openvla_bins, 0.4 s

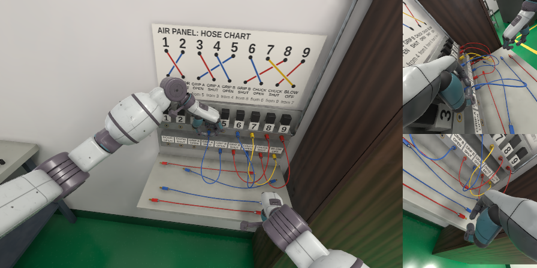R 241 309 682, 14 73 67, 23 -68 70, 4, tips 24 41 133, 26 76 135, 8 54 93. L 32 6 787, 7 72 69, -100 7 3, 0, tips 25 -45 133, 27 -71 136, 8 -56 78. Base. Camera 708, 4 -78 -63

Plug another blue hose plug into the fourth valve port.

128 128 128 128 128 128 9 128 128 128 128 128 128 128 128 128 128 128 130 128 128 128 0 128 121 124 129 134 124 128 128 128 128 128 128
